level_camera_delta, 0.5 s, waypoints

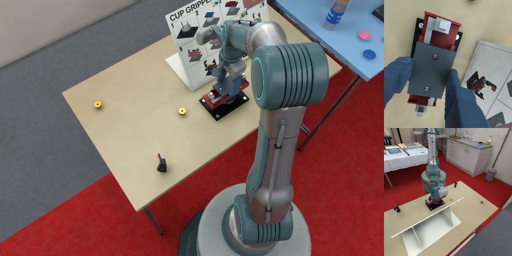R 108 882 637, -7 99 11, -58 -13 80, 56. Base. Camera 991, 0 89 45, 100 0 0

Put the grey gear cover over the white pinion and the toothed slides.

R500508500500500500490 B500500500
